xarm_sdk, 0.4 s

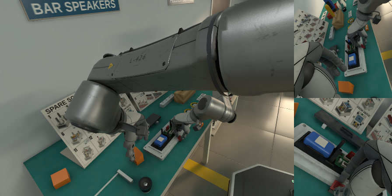R 536 209 29, 7 -2 -100, 98 -21 7, 3, tips 16 36 134, 17 64 136, 7 47 81, -11 44 72. L 566 486 218, 0 0 -100, -21 98 0, 66, tips 12 -10 134, 26 -92 135, 7 -92 135, -11 -44 71. Base. Camera 347 744 565, 48 -73 -49, -86 -49 -11
right.set_servo_cartesian([536.4, 209.5, 29.0, 176.0, 0.2, 78.0])
right.set_gripper_position(23)
right.move_thumb(16.2, 36.5, 134.4)
right.move_index(16.9, 63.8, 135.6)
right.move_middle(6.6, 47.0, 80.7)
right.move_ring(-10.7, 43.5, 71.8)
left.set_servo_cartesian([566.2, 485.9, 218.0, -179.8, -0.2, -168.2])
left.set_gripper_position(543)
left.move_thumb(11.9, -9.7, 133.6)
left.move_index(25.7, -92.0, 135.1)
left.move_middle(6.7, -92.3, 135.4)
left.move_ring(-10.6, -43.7, 71.3)
base.move(0.0, 0.0, 0.0)

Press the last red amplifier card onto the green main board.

right.set_servo_cartesian([531.8, 210.8, 30.7, 176.0, 0.2, 78.0])
right.set_gripper_position(27)
right.move_thumb(16.0, 36.3, 134.4)
right.move_index(16.7, 64.6, 135.7)
right.move_middle(5.8, 47.1, 80.2)
right.move_ring(-10.5, 43.6, 71.3)
left.set_gripper_position(544)
left.move_thumb(12.2, -9.8, 133.6)
left.move_index(25.7, -91.6, 135.1)
left.move_middle(6.6, -92.5, 135.4)
left.move_ring(-10.5, -43.7, 71.4)
base.move(0.0, -0.1, 0.0)
